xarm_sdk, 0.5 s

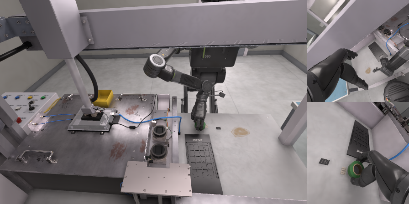R 418 -100 782, 0 1 -100, 97 -26 0, 55, tips 15 12 124, 24 82 125, 6 82 125, -10 41 58, -22 41 52. L 302 -23 1278, 0 0 -100, -100 0 0, 96, tips 15 12 123, 21 -106 124, 4 -106 125, -13 -107 122, -28 -104 102. Camera 1096 -268 1488, -78 -11 -62, -9 99 -6
right.set_servo_cartesian([418.1, -100.0, 781.9, 179.9, -0.4, 74.9])
right.set_gripper_position(484)
right.move_thumb(15.2, 12.4, 124.3)
right.move_index(23.6, 81.9, 125.2)
right.move_middle(6.3, 82.2, 125.1)
right.move_ring(-9.6, 40.8, 57.7)
right.move_little(-21.6, 40.9, 52.2)
left.set_servo_cartesian([302.5, -23.3, 1277.6, 179.9, 0.1, -90.0])
left.set_gripper_position(850)
left.move_thumb(15.0, 12.0, 123.1)
left.move_index(21.1, -105.6, 124.2)
left.move_middle(4.0, -106.2, 125.3)
left.move_ring(-12.6, -106.9, 121.5)
left.move_little(-28.2, -104.3, 102.2)

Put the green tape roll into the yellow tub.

right.set_servo_cartesian([414.7, -103.6, 880.9, 180.3, 0.2, 74.9])
right.set_gripper_position(351)
right.move_thumb(16.2, 31.4, 122.3)
right.move_index(22.8, 74.0, 124.5)
right.move_middle(6.3, 72.6, 123.3)
right.move_ring(-10.6, 41.7, 56.8)
right.move_little(-21.8, 41.6, 50.7)
left.set_servo_cartesian([302.2, -23.3, 1277.7, 180.0, 0.0, -90.0])
